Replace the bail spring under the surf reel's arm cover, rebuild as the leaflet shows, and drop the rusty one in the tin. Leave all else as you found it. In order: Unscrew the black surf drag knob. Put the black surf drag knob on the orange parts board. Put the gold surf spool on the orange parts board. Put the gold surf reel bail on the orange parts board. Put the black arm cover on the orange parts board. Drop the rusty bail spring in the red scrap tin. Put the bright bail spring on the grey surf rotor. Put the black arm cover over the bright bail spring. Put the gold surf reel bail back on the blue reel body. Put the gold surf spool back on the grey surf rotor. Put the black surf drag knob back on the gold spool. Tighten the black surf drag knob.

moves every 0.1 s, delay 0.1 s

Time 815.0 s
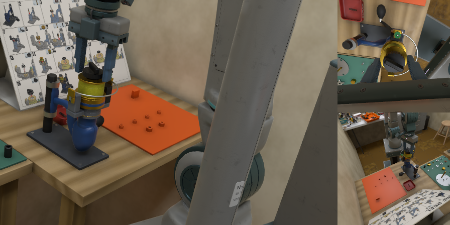C525 R477594476499600500596501471055e533503415

R500500500500444500500
R500500500500443500500
R500500500500443500500
R500500500500444500500
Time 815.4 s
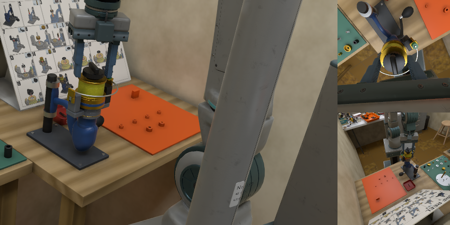C525 R477594476499600500586500551055e533503415

R501500500500444500500
R500500500500444500500
R500500500500444500500
R500500500500444500500
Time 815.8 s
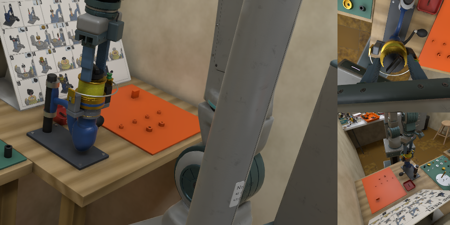C525 R477594476499600500519500598055e533503415

R500500500500444500500
R500500500500444500500
R500500500500444500500
R500499500500444500500
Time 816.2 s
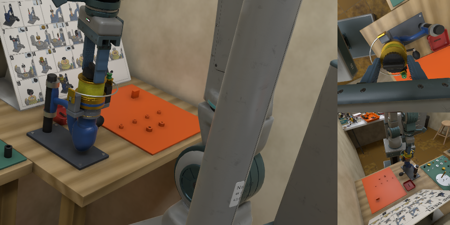C525 R477594476499600500440500580055e533503415

R500499500500444500500
R500500500500457500500
R501500500500479500500
R500500500500494500500
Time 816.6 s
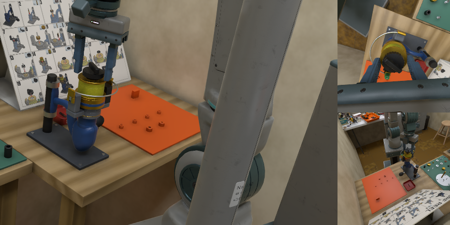C525 R477594476500600500401500517055e533503415

R500500500
hold
R500500500500501500460
R500500500500500500460
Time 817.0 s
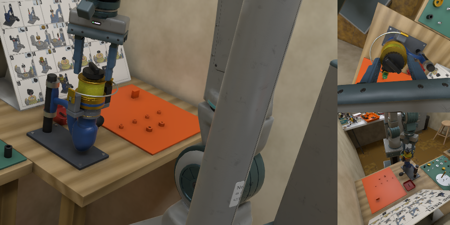C525 R477594476500600500401500512055e533503415

R500500500500500500460
R500500500500500500490
R500500500500513500490
R500500500500535500490
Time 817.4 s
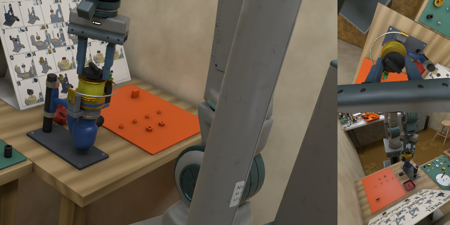C525 R477594476500600500401500514043e533503415

R500500500500550500500
R500500500500555500500
R500500500500556500500
R500500500500556500500
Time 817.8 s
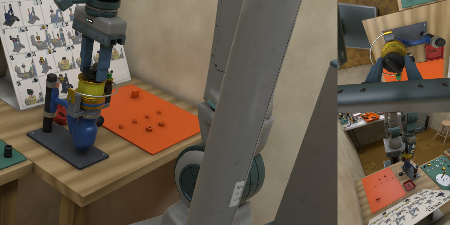C525 R477594476500600500435500576043e533503415

R500500500500556500500
R500500500500556500500
R500500500500556500500
R500500500500557500500
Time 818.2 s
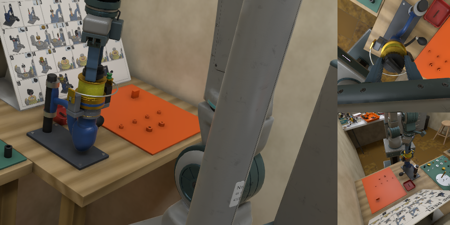C525 R477594476499600500513500599043e533503415

R500500500500557500500
R500500500500556499500
R500500500500556499500
R500500500500556500500
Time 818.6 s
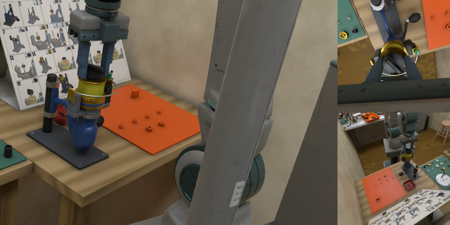C525 R477594476499600500582501557043e533503415

R500500499500556500500
R500500499500556500500
R500500499500556499500
R500500499500556499500
